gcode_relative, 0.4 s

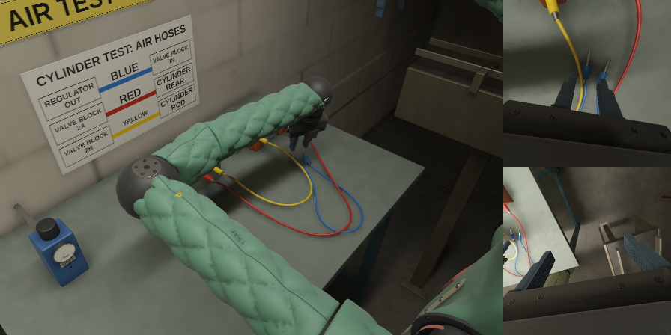R 739 -624 375, 0 1 -100, 0 -100 -1, 110. L 703 -208 78, 24 -8 -97, -34 -94 -1, 33. Camera 102 510 783, 57 -50 -65, -66 -75 0

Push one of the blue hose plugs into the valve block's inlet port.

T1 G91 G1 X-1.0 Y-0.5 Z0.4
T2 G91 G1 X-1.1 Y-0.9 Z-5.4
